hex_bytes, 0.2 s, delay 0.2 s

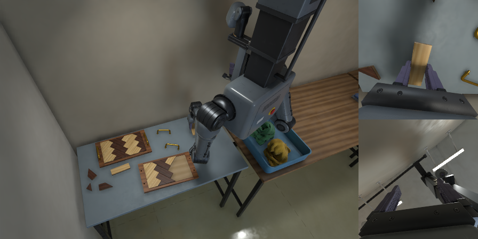R 370 748 1132, -21 -98 4, -69 12 -72, 94. L 150 1250 1032, 0 100 0, -97 0 -22, 38. Camera 1305, 3 75 66, 100 -4 0

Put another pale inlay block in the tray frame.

8007FF8008008008000009AF9557F580780094A9FE
